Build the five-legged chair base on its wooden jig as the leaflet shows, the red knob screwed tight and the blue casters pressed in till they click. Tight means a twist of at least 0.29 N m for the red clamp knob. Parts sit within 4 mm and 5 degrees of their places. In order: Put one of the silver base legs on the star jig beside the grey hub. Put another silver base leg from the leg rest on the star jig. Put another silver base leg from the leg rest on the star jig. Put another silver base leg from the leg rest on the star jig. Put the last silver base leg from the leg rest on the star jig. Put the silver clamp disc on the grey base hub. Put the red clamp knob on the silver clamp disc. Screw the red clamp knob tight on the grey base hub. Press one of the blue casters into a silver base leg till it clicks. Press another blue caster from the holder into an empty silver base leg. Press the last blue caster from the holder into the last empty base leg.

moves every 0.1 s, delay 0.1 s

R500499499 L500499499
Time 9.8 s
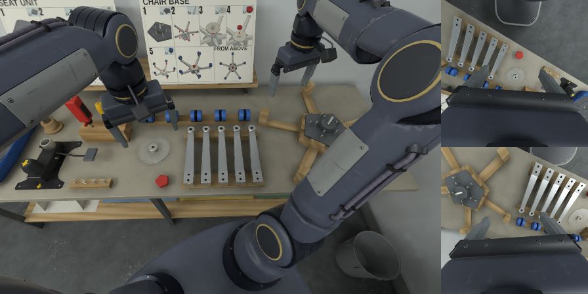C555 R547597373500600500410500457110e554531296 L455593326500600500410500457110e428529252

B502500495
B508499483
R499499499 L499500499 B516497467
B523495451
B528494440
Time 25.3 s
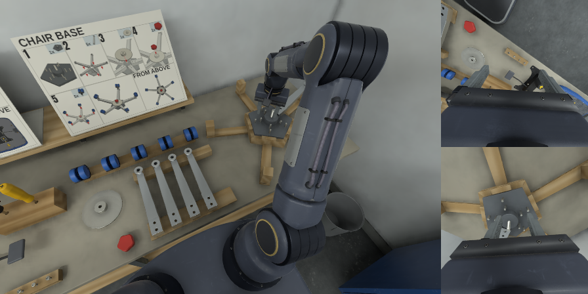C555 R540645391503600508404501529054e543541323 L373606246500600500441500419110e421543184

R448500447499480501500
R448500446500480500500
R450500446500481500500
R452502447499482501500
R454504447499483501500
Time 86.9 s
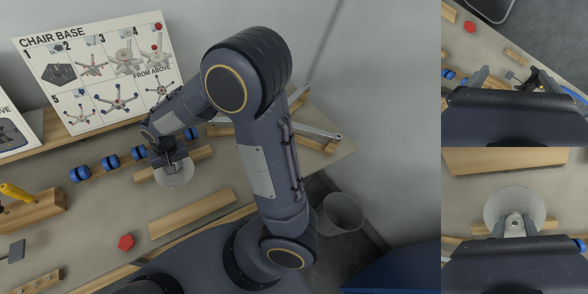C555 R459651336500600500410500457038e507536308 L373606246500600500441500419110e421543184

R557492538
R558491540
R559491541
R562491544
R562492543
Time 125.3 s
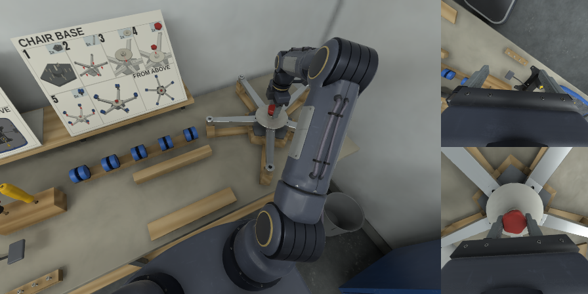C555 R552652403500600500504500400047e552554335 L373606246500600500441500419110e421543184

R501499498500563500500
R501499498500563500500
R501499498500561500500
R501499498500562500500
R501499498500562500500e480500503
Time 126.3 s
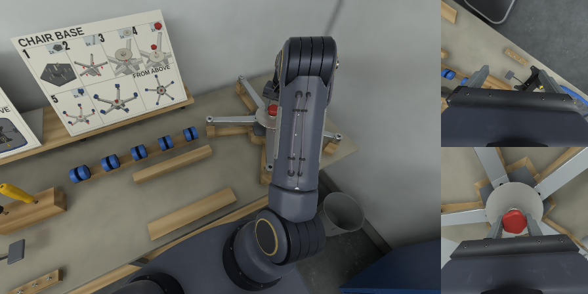C555 R552652403500600500417500556047e536553338 L373606246500600500441500419110e421543184

R501499498499563500500
R501499498499561500500
R501499498500561500500
R500499498500558500500
R500499498500538500500
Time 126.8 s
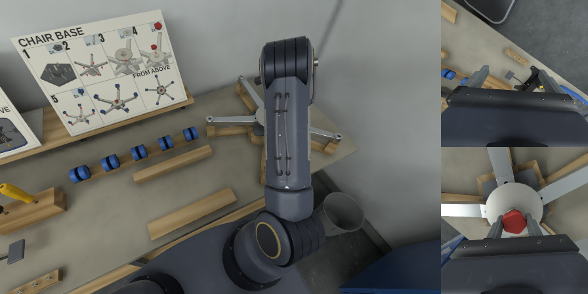C555 R552652403500600500512500599047e528555339 L373606246500600500441500419110e421543184

R500499498500514500500
hold
hold
R501499498500500500515
hold
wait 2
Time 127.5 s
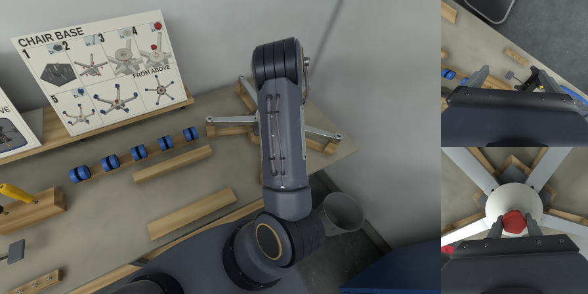C555 R552652403500600500545500589047e525556340 L373606246500600500441500419110e421543184

hold
hold
R500499500500496500500
R500499499500475500500
R501499499500453500500
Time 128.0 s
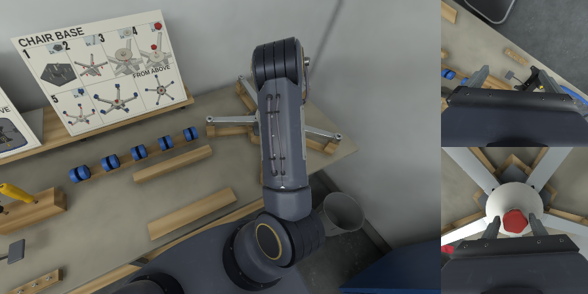C555 R552652403500600500544500590062e525556340 L373606246500600500441500419110e421543184

R501499499500442500500
R500500499500438500500
R499499500500438500500
R500499500500439500500e513498498
R501499500500439500500
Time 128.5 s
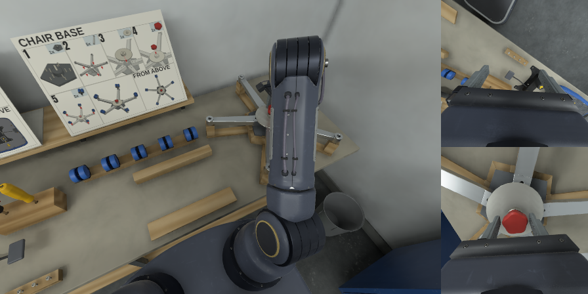C555 R552652403500600500450500586062e533554338 L373606246500600500441500419110e421543184

R500500499500438500500
R500499498500438500500
R501499498500439500500
R501499499500438500500
R501499500500439500500
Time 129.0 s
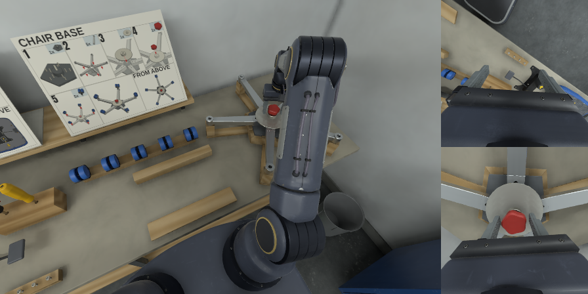C555 R552652403500600500400500494062e541553337 L373606246500600500441500419110e421543184

R500499499500438500500
R500500499500439500500
R500500499500439500500
R500499499500439500500
R500499498500438500500
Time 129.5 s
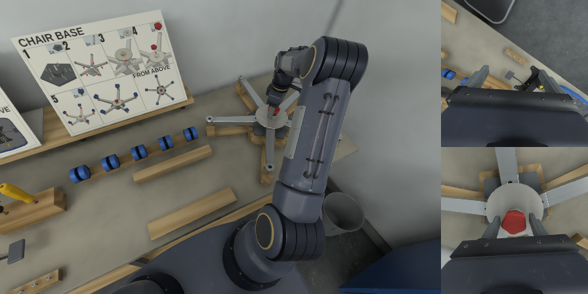C555 R552653403500600500459500409062e549554336 L373606246500600500441500419110e421543184

R500499498500439500500
R500499499500438500500
R501499500500442500460
R501499500500463500460
R501499499500485501460
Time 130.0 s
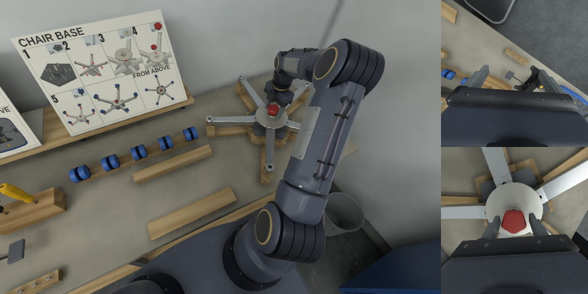C555 R552652403501600500562500421062e556555335 L373606246500600500441500419110e421543184

R500499499500498501460
R501499498500500500490
R501499498500501500490
R501499498500505500490
R501499498500525500500
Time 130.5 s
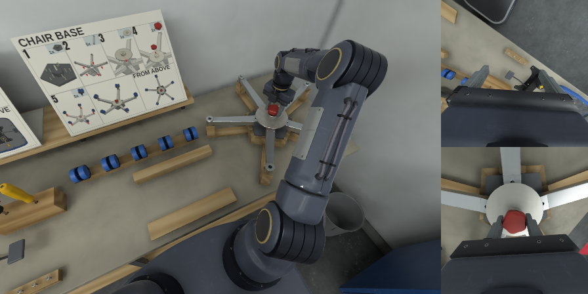C555 R552652403500600500572500430047e557555335 L373606246500600500441500419110e421543184

R501500499500547500500
R501500499500560500500
R501500499500563500500e482496502
R501500499500562500500
R501500499500562500500
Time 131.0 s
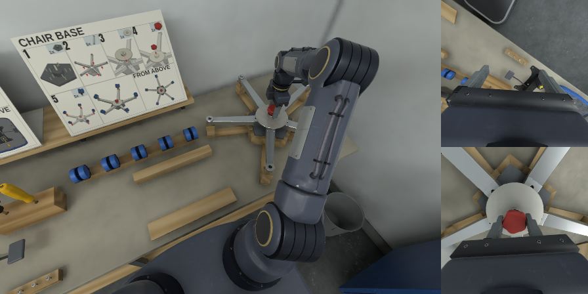C555 R552652403500600500502500400047e552554335 L373606246500600500441500419110e421543184

R501500499500562500500
R502500499500562500500
R501500499500562500500
R501500498500563500500
R501500498500562500500
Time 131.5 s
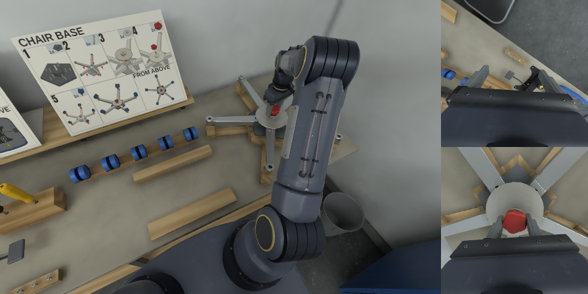C555 R552652403500600500412500452047e544553337 L373606246500600500441500419110e421543184

R501500498500561500500
R501501498499561500500
R501501498499562500500
R501501498499563500500
R501500498499562500500
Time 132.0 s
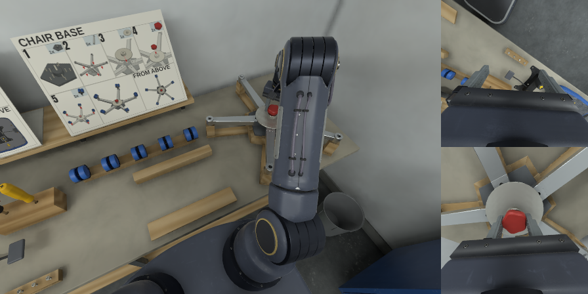C555 R552652404500600500417500556047e537554338 L373606246500600500441500419110e421543184

R501500499499562500500
R500500499500561500500
R500500499500562500500e479507505
R500500499500557500500
R500500499500537500500
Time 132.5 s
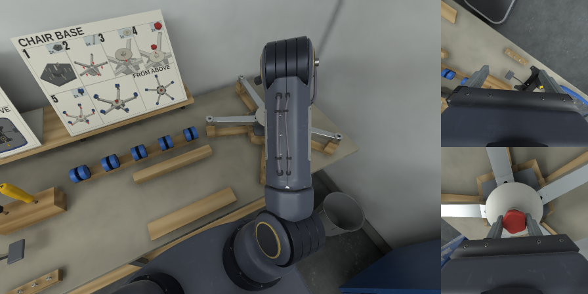C555 R552652403500600500514500599047e527555340 L373606246500600500441500419110e421543184

hold
hold
R500500499500500500500
R500500499500500500515
hold
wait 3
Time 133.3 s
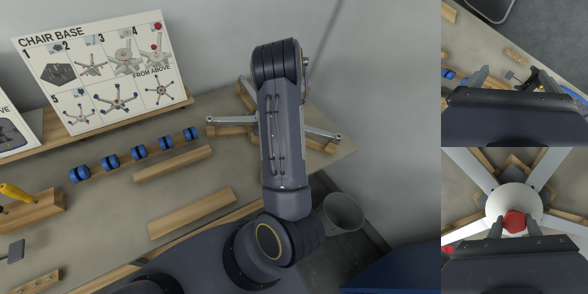C555 R552652403500600500545500589047e524557340 L373606246500600500441500419110e421543184

R501499499
R501499499500496500500
R501499499500476500500
R501499499500453500500
R500499500500441500500
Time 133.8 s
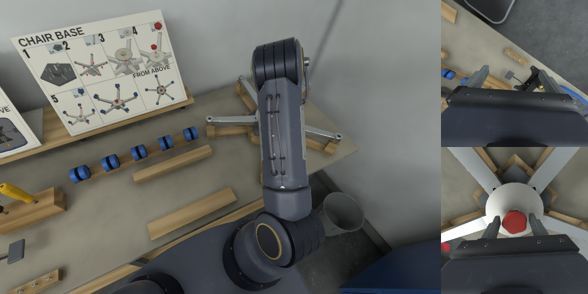C555 R552653403500600500533500594062e526556340 L373606246500600500441500419110e421543184

R500499499500438500500
R500499499500439500500
R501499499500439500500
R500499499500438500500
R500499499500439500500
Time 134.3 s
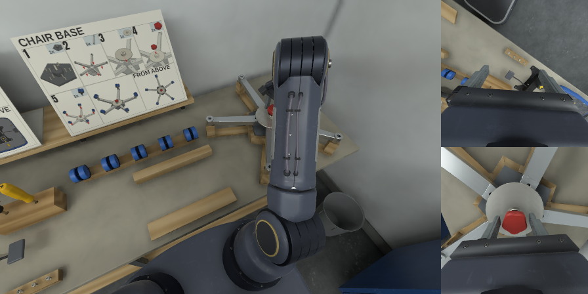C555 R552653403500600500432500573062e535554338 L373606246500600500441500419110e421543184

R500500499500438500500
R501500499500439500500
R501499499500439500500
R501498499500439500500e512500498
R501499499500439500500
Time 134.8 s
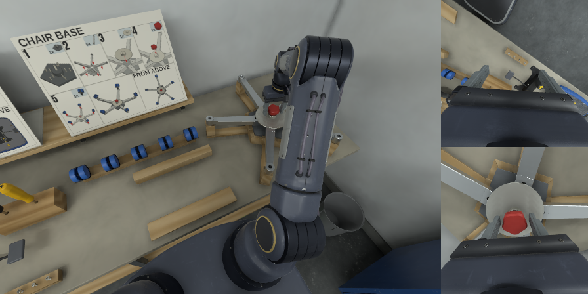C555 R552653403500600500404500473062e544553337 L373606246500600500441500419110e421543184

R501499500500439500500
R501499500500438500500
R500499500500438500500
R500499499500439500500
R500499499500439500500
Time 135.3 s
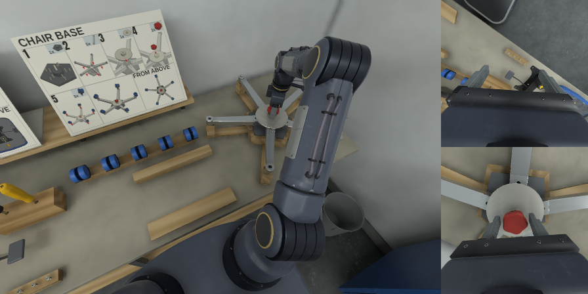C555 R552652403500600500480500402062e550554336 L373606246500600500441500419110e421543184

R500499499500439500500
R500500499500441500460
R500499498500463500460
R500499498500486500460
R500499499
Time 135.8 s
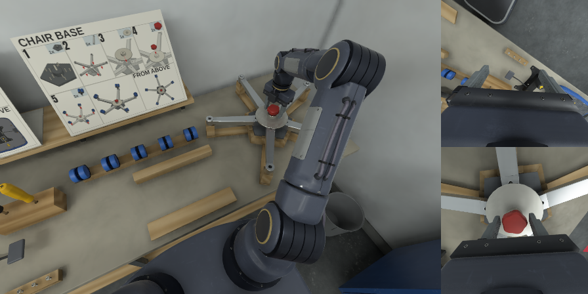C555 R552653403500600500570500428062e557556335 L373606246500600500441500419110e421543184

R500500499500500500460
R501500499500501500460
R501500499500505500490
R501500499500525500490
R501500499500547500490
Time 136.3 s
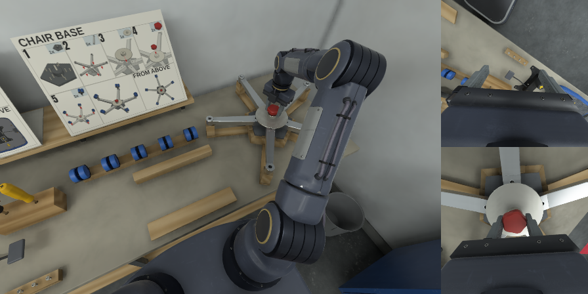C555 R552652403500600500570500428047e557555335 L373606246500600500441500419110e421543184

R501500499500559500500
R501500498500560500500
R501500498500561500500
R501500498500561500500
R501500498500563500500
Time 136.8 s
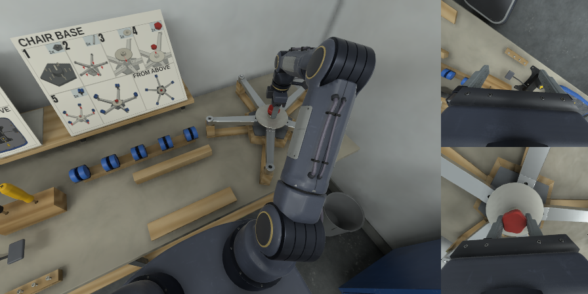C555 R552652403500600500482500402047e551554336 L373606246500600500441500419110e421543184

R501500498500561500500e482498503
R501500498500562500500
R500500498500562500500
R500500498500561500500
R501499498500561499500
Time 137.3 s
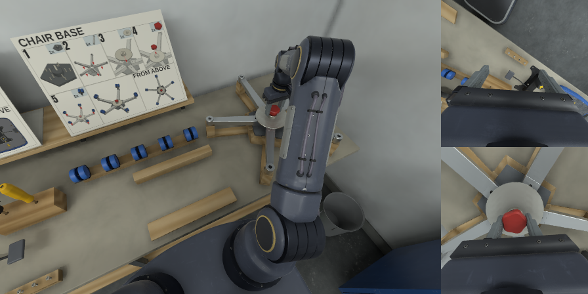C555 R552653403500600500404500473047e543553337 L373606246500600500441500419110e421543184

R501499498500562499500
R501499498500562500500
R501500498500562500500
R500500498500562500500
R501500498499561500500
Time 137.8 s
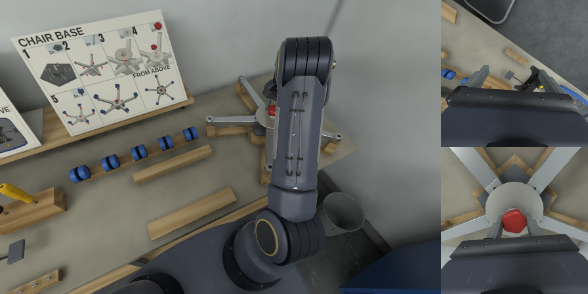C555 R552653403500600500432500573047e535554338 L373606246500600500441500419110e421543184

R501500498499562500500
R501500499499562500500
R500500499500558500500
R500500499500539500500
hold
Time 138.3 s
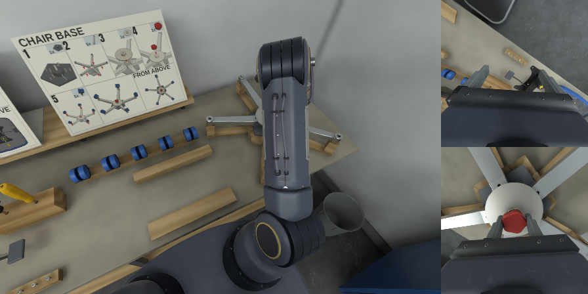C555 R552653403499600500531500595047e527556340 L373606246500600500441500419110e421543184

R501500499499505500500
hold
hold
R501499499500501500519
R501499499500500500500
hold
